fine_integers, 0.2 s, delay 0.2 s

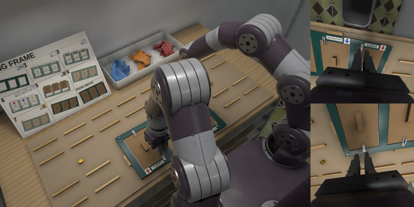R 469 -132 73, -1 -1 -100, 0 100 -1, 17. L 315 105 76, -9 0 -100, 1 100 0, 11. Base. Camera -20 348 849, 53 -35 -78, -57 -82 -2
46880,-13151,7309,-22,-31366,100,1700,31498,10537,7608,-109,-30485,33,1100,0,0,0

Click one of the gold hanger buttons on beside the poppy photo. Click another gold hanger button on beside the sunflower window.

47935,-22072,6658,93,-31340,55,2998,36456,18274,7072,1,-30725,-43,2606,3,3,2
